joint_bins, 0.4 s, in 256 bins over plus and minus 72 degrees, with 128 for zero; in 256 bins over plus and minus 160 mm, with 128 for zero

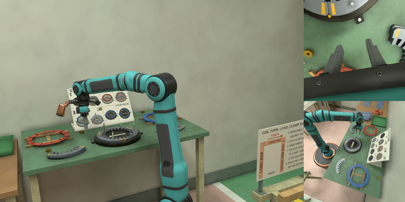R joints -21 1 99 0 80 -48, 630 213 109, 0 0 -100, -93 37 0, 46. Base. Camera -961 764 641, 82 -52 -24, -55 -84 -5

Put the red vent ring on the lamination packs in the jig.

124 144 112 128 128 65 108 128 128 128
